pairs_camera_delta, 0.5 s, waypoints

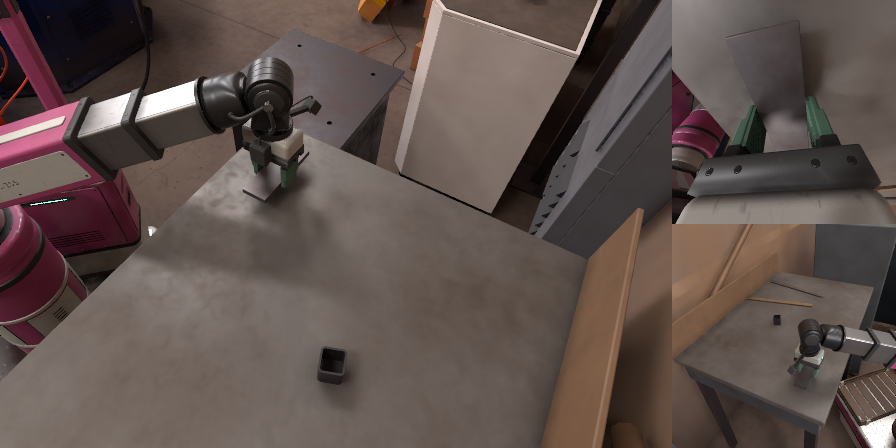R -114 -100 834, -7 60 80, 87 43 -25, 50. Camera 656, 6 -59 -80

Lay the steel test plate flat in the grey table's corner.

position x=+12 y=-25 z=+49 rotation rx=+0.2 ry=-0.1 rz=-0.3 grip=-10
